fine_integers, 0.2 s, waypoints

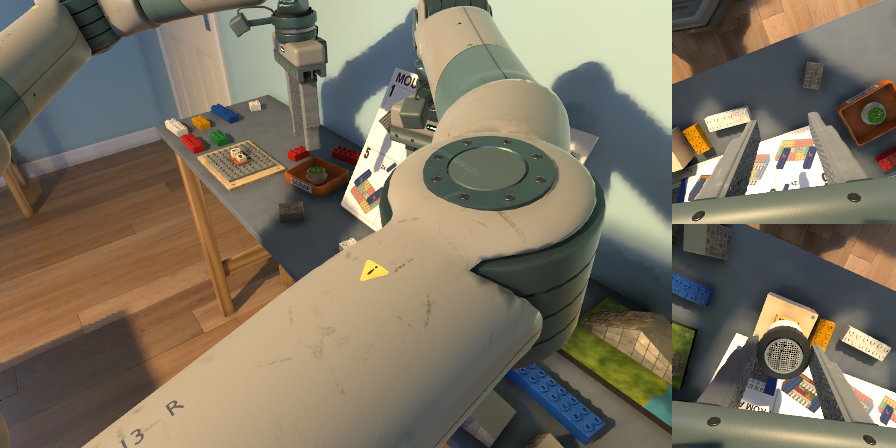R 650 190 173, 1 0 -100, -43 90 -1, 58. L 561 478 208, 0 0 -100, 0 100 0, 56. Camera 342 -256 559, 27 77 -58, 92 -38 -6
65037,18960,17298,-6963,30504,-37,5833,56088,47846,20791,-5,-31374,61,5630

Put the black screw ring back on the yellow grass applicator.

65030,19095,16985,-6987,30584,-29,4868,56093,47840,20758,-8,-31370,55,5630
